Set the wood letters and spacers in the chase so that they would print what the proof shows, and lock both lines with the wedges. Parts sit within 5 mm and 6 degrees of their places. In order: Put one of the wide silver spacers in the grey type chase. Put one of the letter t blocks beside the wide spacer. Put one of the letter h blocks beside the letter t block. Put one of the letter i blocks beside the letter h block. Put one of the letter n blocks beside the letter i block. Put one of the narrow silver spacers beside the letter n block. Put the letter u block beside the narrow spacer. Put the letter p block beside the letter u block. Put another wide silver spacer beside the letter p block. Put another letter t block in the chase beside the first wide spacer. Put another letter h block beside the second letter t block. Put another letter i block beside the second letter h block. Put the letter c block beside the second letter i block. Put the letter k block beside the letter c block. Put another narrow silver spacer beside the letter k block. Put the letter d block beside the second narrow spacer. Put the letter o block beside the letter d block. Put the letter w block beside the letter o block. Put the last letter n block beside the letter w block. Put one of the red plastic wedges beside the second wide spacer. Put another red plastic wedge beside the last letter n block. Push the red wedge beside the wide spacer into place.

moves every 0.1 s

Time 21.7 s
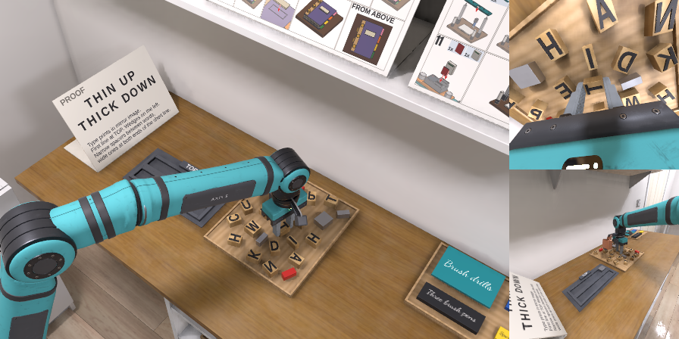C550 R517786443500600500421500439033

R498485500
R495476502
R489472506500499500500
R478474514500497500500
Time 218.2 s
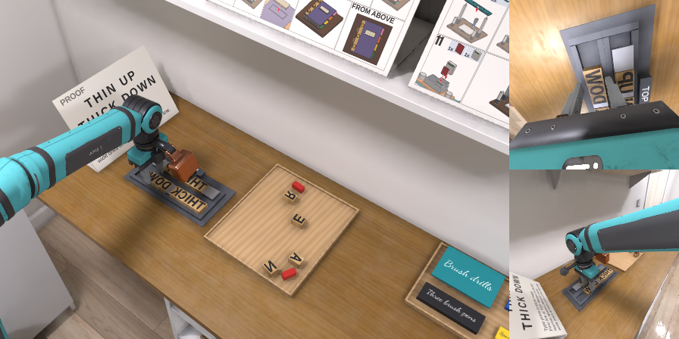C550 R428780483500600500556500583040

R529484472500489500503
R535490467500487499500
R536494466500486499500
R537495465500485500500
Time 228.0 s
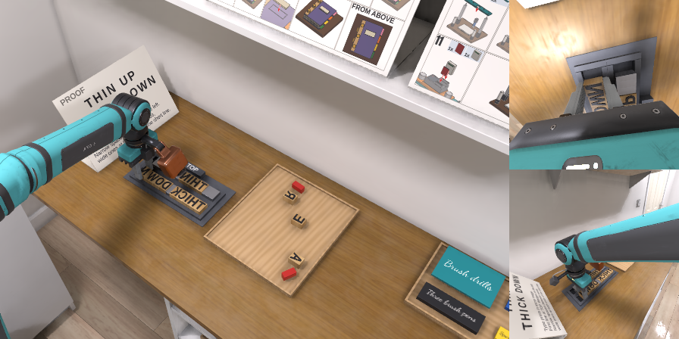C550 R419785490500600500557500582033

hold
R501502498
hold
R501500498
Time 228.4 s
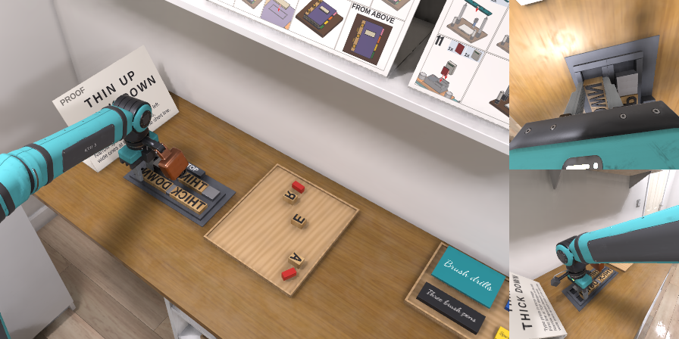C550 R419786490500600500557500582033

R501500499
hold
hold
hold
R500499499500500500514
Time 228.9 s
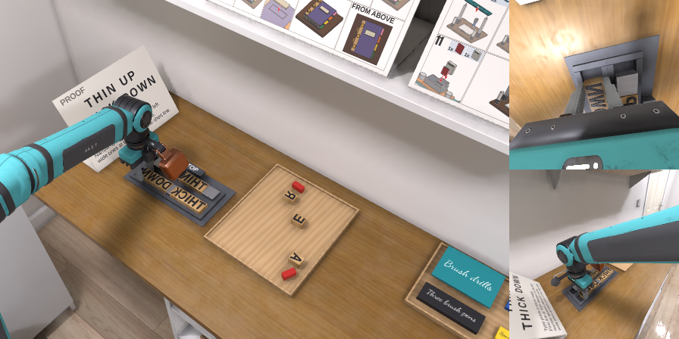C550 R420786490500600500557500582035

R500499499500500500506
hold
hold
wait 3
R500492499
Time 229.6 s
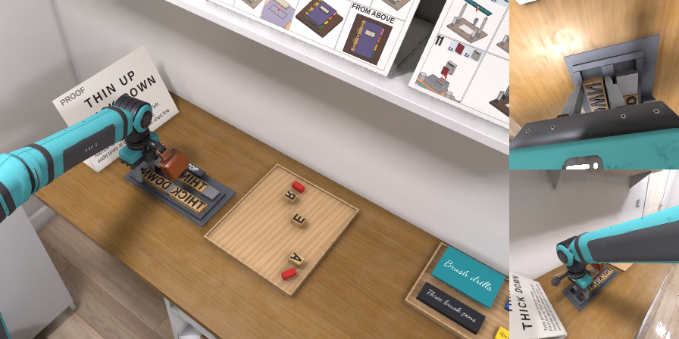C550 R420786490500600500557501582039

R501484498500501500504
R507477498500503500500
R515475497501505500500
R530478496501510501500
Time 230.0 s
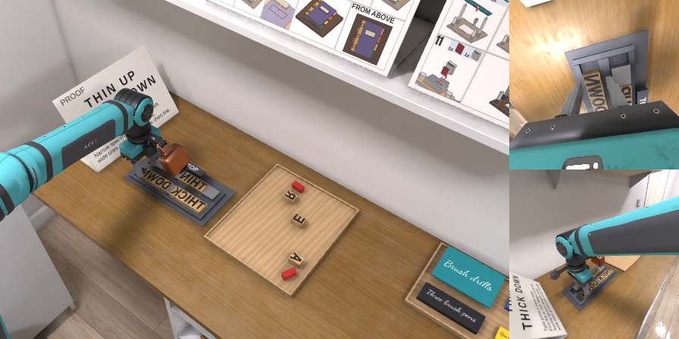C550 R422779489500600500560500580043

R543483494501515501500
R551490493502519502500
R551494493502520501505
R548495493502520501500
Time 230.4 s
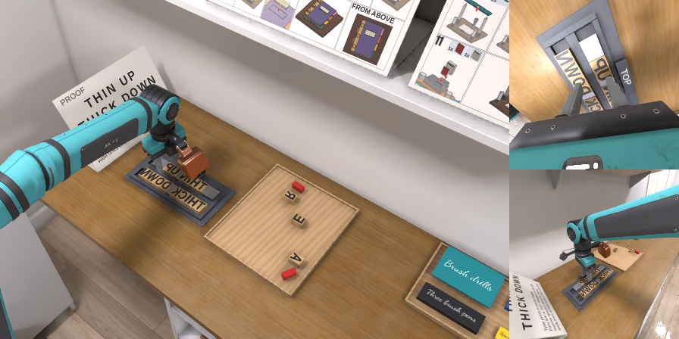C550 R440775488497600503576500565044

R545497494502520501500
R543498495502521501497
R540499495502521501500
R538500496502521500500
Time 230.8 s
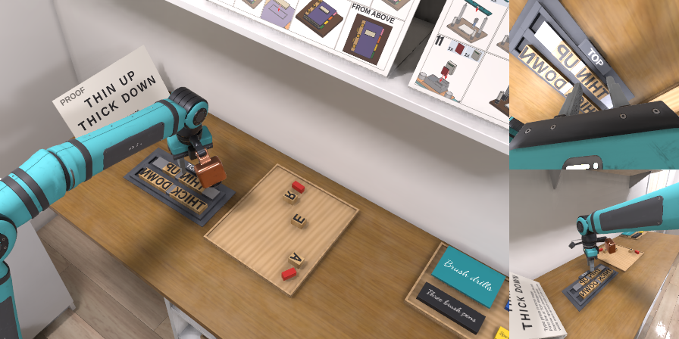C550 R457774486497600506591501542045

R536500496502520500500
R535499496503520500500
R534499497503520500500
R534499496503521500500
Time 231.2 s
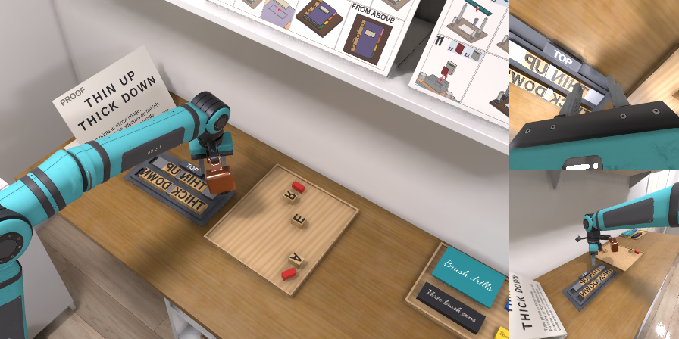C550 R471775485498599510599500516045

R534498496502521500500
R534499496502521500500
R535499497502520499500
R536498497503520499500
